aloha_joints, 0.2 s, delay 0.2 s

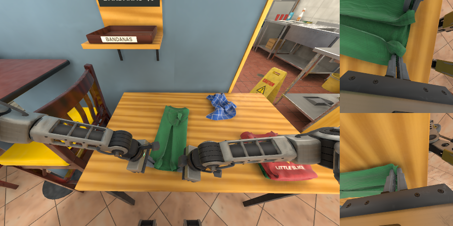R joints 58 40 -100 124 -137 61 11, 295 -46 18, 14 33 -93, -99 14 -9, 6. L joints 77 42 -118 120 -121 44 -9, 314 80 17, 4 -35 -94, -99 12 -9, 5. Torso joints 449. Base. Head 0 45. Camera 121 0 525, 71 0 -71, 0 -100 0
[1.351, 0.732, -2.060, 2.097, -2.111, 0.772, -0.165, 0.05, 1.010, 0.693, -1.742, 2.172, -2.392, 1.068, 0.184, 0.06, 0.449, 0.000, 0.000, 0.000, -0.001, 0.786]

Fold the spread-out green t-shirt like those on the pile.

[1.372, 0.719, -2.073, 2.083, -2.089, 0.759, -0.170, 0.06, 1.015, 0.689, -1.741, 2.153, -2.377, 1.065, 0.171, 0.05, 0.449, 0.000, 0.000, 0.000, -0.001, 0.786]
